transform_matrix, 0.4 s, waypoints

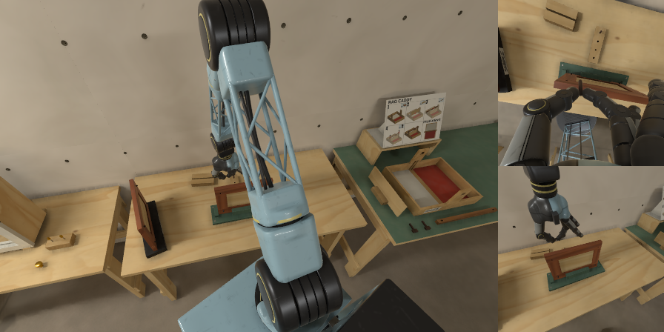R 641 -171 325, 19 -7 -98, -26 -96 2, 4, tips 0 -15 176, 30 118 162, 0 12 178, -30 106 172. Camera 4 157 1178, 54 -39 -74, -59 -81 0
matrix: 0.946 -0.263 0.187 0.641 -0.254 -0.964 -0.074 -0.171 0.200 0.022 -0.980 0.325; gripper: 0.004; thumb: 0.000 -0.015 0.176; index: 0.030 0.118 0.162; middle: 0.000 0.012 0.178; ring: -0.030 0.106 0.172

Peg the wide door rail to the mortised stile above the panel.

matrix: 0.784 -0.410 0.466 0.584 -0.351 -0.912 -0.212 -0.120 0.512 0.002 -0.859 0.317; gripper: 0.000; thumb: 0.000 -0.012 0.174; index: 0.030 0.119 0.162; middle: 0.000 0.005 0.175; ring: -0.030 0.109 0.169
